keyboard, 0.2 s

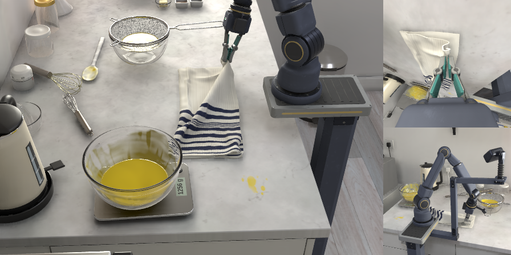R 112 819 1398, -24 93 -28, 96 27 10, 3. Camera 879, 0 62 79, 100 0 0

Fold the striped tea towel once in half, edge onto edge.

> a8 f1 w6 l4 x3
